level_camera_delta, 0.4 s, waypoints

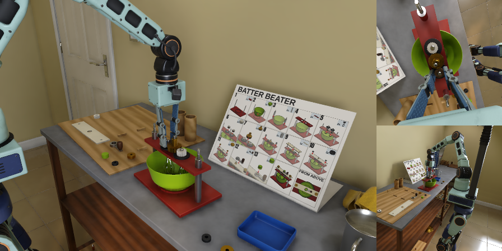R -62 400 840, 0 100 0, -79 0 -61, 26. Base. Camera 559, 0 39 92, 100 0 0

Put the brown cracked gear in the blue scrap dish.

R500438500500500500475 B500500500
